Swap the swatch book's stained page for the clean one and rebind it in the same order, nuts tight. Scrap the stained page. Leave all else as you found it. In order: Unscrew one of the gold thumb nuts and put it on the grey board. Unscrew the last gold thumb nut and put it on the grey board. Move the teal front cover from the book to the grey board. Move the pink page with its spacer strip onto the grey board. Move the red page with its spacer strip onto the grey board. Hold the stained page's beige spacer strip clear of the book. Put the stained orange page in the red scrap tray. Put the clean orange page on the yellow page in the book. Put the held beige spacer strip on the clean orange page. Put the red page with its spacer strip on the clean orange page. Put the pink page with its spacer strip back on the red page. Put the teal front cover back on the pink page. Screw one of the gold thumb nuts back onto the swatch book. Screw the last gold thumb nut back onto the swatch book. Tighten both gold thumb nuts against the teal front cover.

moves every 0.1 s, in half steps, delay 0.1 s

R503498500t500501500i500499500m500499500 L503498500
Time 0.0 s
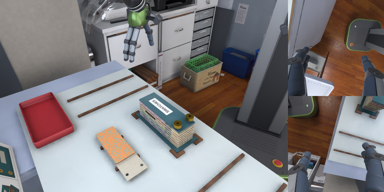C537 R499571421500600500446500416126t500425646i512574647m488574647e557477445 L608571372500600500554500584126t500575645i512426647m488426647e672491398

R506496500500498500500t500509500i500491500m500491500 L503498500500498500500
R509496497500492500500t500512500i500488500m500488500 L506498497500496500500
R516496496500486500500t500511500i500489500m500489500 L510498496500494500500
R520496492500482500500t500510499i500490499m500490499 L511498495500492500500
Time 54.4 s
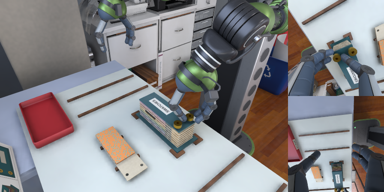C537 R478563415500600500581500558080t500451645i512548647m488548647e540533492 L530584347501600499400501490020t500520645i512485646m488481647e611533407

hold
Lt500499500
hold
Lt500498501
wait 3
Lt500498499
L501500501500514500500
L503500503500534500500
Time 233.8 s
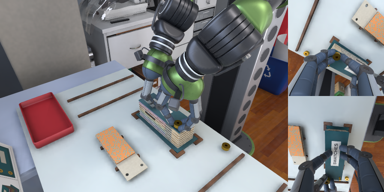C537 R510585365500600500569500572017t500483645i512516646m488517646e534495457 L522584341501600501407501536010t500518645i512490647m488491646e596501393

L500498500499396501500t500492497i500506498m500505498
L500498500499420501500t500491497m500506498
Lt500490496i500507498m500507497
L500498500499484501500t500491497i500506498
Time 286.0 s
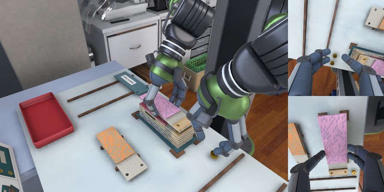C537 R515585358500600500581500559053t500465645i512535646m488535646e536533455 L535579322499600500428499570028t500523645i512478646m488478646e593537383

R501484501
R500484503
R500486503
R500488503
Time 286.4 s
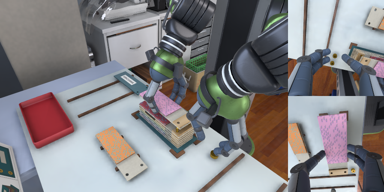C537 R515582358500600500581500559053t500465645i512535646m488535646e536533455 L535579322499600500428499570028t500523645i512478646m488478646e593537383

hold
hold
hold
R496500507
R491500511
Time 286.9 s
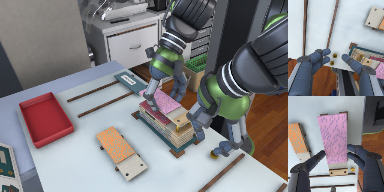C537 R515581358500600500581500559053t500465645i512535646m488535646e536533455 L535579322499600500428499570028t500523645i512478646m488478646e593537383

R488498517
R486498520
R481498524
R477500525
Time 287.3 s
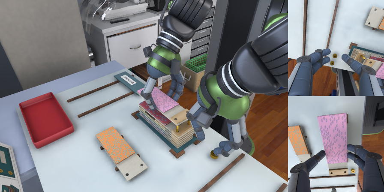C537 R513581360500600500581500559053t500465645i512535646m488535646e535533457 L535579322499600500428499570028t500523645i512478646m488478646e593537383

R474500528
R473498529
R471498533
R468498536
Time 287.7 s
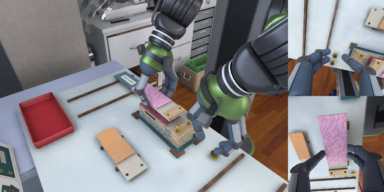C537 R509581365500600500581500559053t500465645i512535646m488535646e534534461 L535579322499600500428499570028t500523645i512478646m488478646e593537383

R464498540
R461498543
R460498545
R458500546
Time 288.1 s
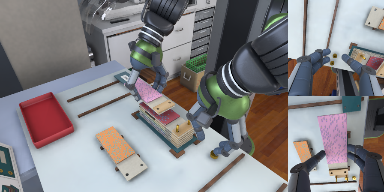C537 R502581371500600500581500559053t500465645i512535646m488535646e534536466 L535579322499600500428499570028t500523645i512478646m488478646e593537383

R457500544
R457500544
R457498544
R457498544
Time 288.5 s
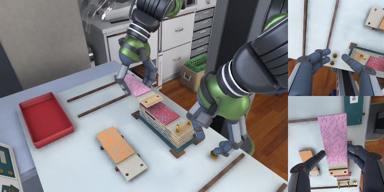C537 R495581379500600500581500559053t500465645i512535646m488535646e533537472 L535579322499600500428499570028t500523645i512478646m488478646e593537383

R458498546
R458498546
R458500546
R458500546
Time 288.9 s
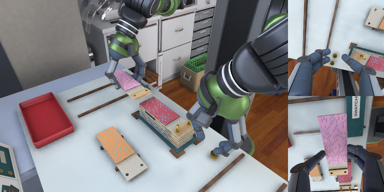C537 R487581386500600500581500559053t500465645i512535646m488535646e533538476 L535579322499600500428499570028t500523645i512478646m488478646e593537383

R458498546
R458498546
R458500546
R458504543
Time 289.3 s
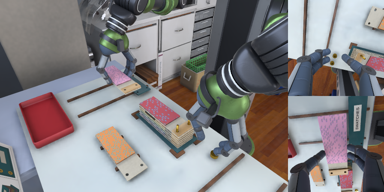C537 R479581394500600500581500559053t500465645i512535646m488535646e533539480 L535579322499600500428499570028t500523645i512478646m488478646e593537383

R462514542
R467524538
R477534528
R484540518
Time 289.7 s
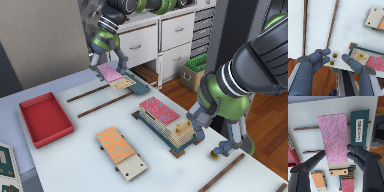C537 R472584401500600500581500559053t500465645i512535646m488535646e534539483 L535579322499600500428499570028t500523645i512478646m488478646e593537383

R493544510
R497542506
R501538504
R503534503
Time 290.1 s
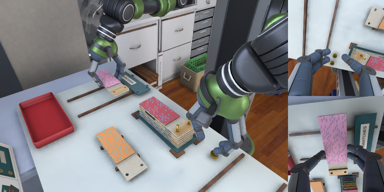C537 R470591403500600500581500559053t500465645i512535646m488535646e534539484 L535579322499600500428499570028t500523645i512478646m488478646e593537383

R503530503
R501526501
R501522501
R501518501
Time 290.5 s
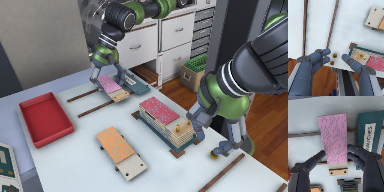C537 R470597404500600500581500559053t500465645i512535646m488535646e535539484 L535579322499600500428499570028t500523645i512478646m488478646e593537383

hold
hold
hold
R500500503
R500502503
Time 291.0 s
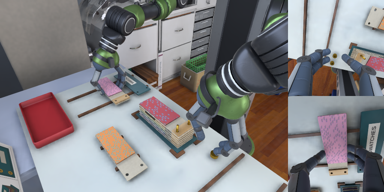C537 R470599404500600500581500559053t500465645i512535646m488535646e535539484 L535579322499600500428499570028t500523645i512478646m488478646e593537383

R499504501
hold
R500502500
R501502501
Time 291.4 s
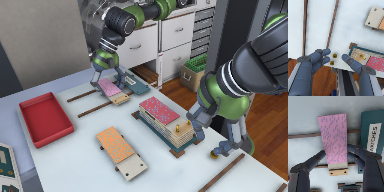C537 R469600404500600500581500559053t500465645i512535646m488535646e534539484 L535579322499600500428499570028t500523645i512478646m488478646e593537383

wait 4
Rt500505500i500496500m500496500
Rt500502500i500499500m500499500
Rt500499500i500501500m500501500
Rt500498500i500502500m500502500
Rt500497500i500503500m500503500
Rt500496500i500505500m500504500
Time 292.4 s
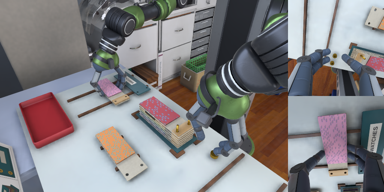C537 R470600404500600500581500559056t500463645i512536647m488537646e534539484 L535579322499600500428499570028t500523645i512478646m488478646e593537383

Rt500492500i500507500m500507500
hold
hold
hold
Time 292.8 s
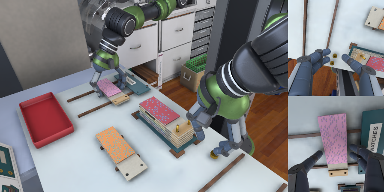C537 R470601404500600500581500559070t500456646i512543647m488543646e534539484 L535579322499600500428499570028t500523645i512478646m488478646e593537383

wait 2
R501490501
R501478501
R500464503
R501452501
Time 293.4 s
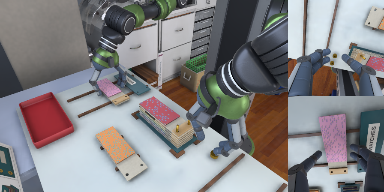C537 R470598404500600500581500559071t500455646i512543647m488544646e535539484 L535579322499600500428499570028t500523645i512478646m488478646e593537383

R503442497
R512438489
R529446472
R546460456
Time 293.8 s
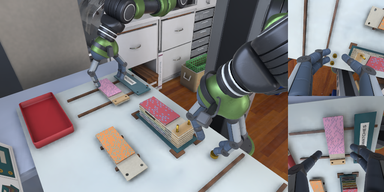C537 R471588402500600500581500559071t500455646i512543647m488544646e534539484 L535579322499600500428499570028t500523645i512478646m488478646e593537383

R560476442
R565488435
R569496433
R569498433
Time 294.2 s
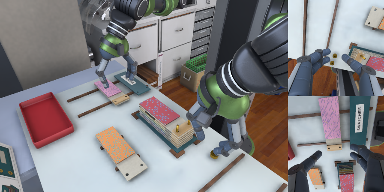C537 R481585392500600500581500559071t500455646i512543647m488544646e534539480 L535579322499600500428499570028t500523645i512478646m488478646e593537383

R571498432
R569500433
R571498432
R569498433
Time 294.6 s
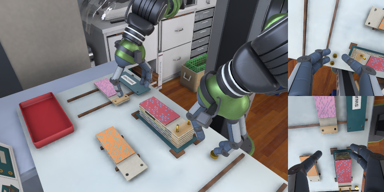C537 R493585380500600500581500559071t500455646i512543647m488544646e533538473 L535579322499600500428499570028t500523645i512478646m488478646e593537383

R569496433
R566496436
R562498440
R556498446
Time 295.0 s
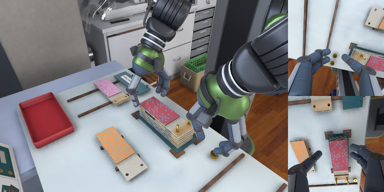C537 R506584368500600500581500559071t500455646i512543647m488544646e534536464 L535579322499600500428499570028t500523645i512478646m488478646e593537383

R547500454
R539500463
R526510478
R516518490
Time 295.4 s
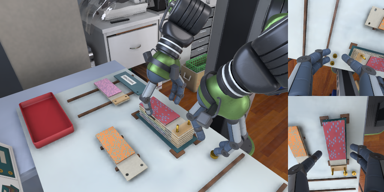C537 R514585359500600500581500559071t500455646i512543647m488544646e535533457 L535580322499600500428499570028t500523645i512478646m488478646e593537383

hold
R503506500500498500500
hold
hold
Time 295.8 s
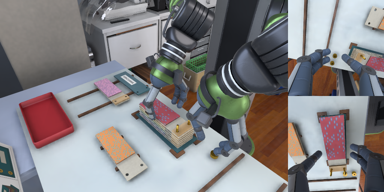C537 R515587358500600500581500559071t500455646i512543647m488544646e536533455 L535579322499600500428499570028t500523645i512478646m488478646e593537383

hold
R500504503
R500508503
R500514503
R499516501
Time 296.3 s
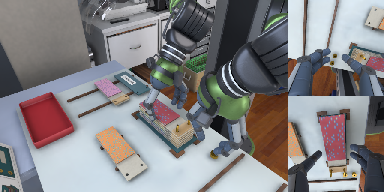C537 R515588358500600500580500560071t500455646i512543647m488544646e536533455 L535579322499600500428499570028t500523645i512478646m488478646e593537383

R499516501
R499514501
R500508503
hold
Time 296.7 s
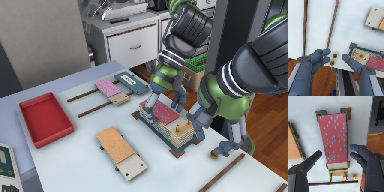C537 R515591358500600500580500560071t500455646i512543647m488544646e536532455 L535579322499600500428499570028t500523645i512478646m488478646e593537383

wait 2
Rt500504500i500496500m500496500
Rt500507500i500494500m500494500
Rt500504500i500497500m500497500
Rt500502500i500497500m500497500
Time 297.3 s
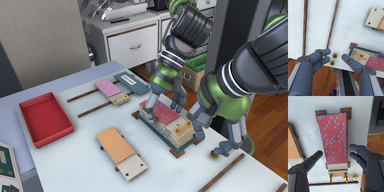C537 R515591358500600500580500559066t500458646i512541647m488541646e536533455 L535579322499600500428499570028t500523645i512478646m488478646e593537383

Rt500505500i500495500m500495500
hold
Rt500505500i500495500m500495500
Ri500498500m500498500
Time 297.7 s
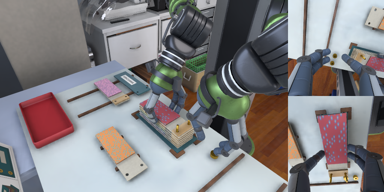C537 R515591358500600500580500560055t500464646i512536647m488536647e536533455 L535579322499600500428499570028t500523645i512478646m488478646e593537383

Rt500506499i500496500m500496500
hold
Rt500507499i500494499m500494499
Rt500506499i500494499m500494499
hold
Rt500507499
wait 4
R500494503
R500490503
R500486503
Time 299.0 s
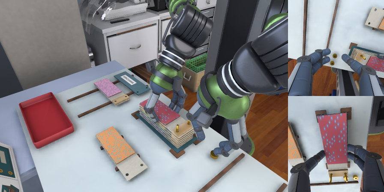C537 R515591358500600500580500560052t500466645i512534647m488534646e536533455 L535579322499600500428499570028t500523645i512478646m488478646e593537383

R501486501
R501484501
R501484501
R500484503
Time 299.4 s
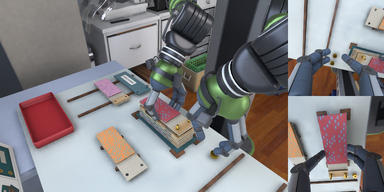C537 R515589358500600500580500559052t500466645i512534647m488534646e536533455 L535579322499600500428499570028t500523645i512478646m488478646e593537383

R500484503
R500484503
R500484503
R501484501
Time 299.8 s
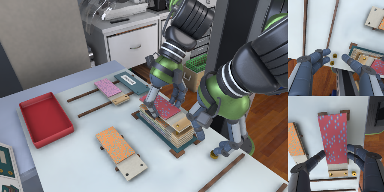C537 R515586358500600500580500559052t500466645i512534647m488534646e536533455 L535579322499600500428499570028t500523645i512478646m488478646e593537383

R501484501
R501484501
R500484503
R500484503
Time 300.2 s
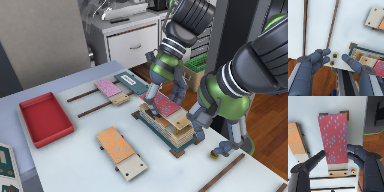C537 R515584358500600500580500560052t500466645i512534647m488534646e536533455 L535579322499600500428499570028t500523645i512478646m488478646e593537383

R500486503
R500488503
hold
hold
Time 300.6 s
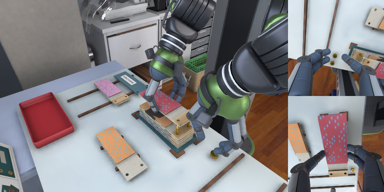C537 R515582358500600500580500560052t500466645i512534647m488534646e536532455 L535579322499600500428499570028t500523645i512478646m488478646e593537383

hold
R496498504
R489498508
R483498511
R479500515
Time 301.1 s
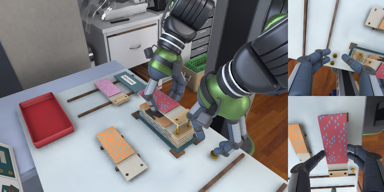C537 R514581359500600500580500560052t500466645i512534647m488534646e536533455 L535579322499600500428499570028t500523645i512478646m488478646e593537383

R474498517
R470498518
R466498519
R463500522
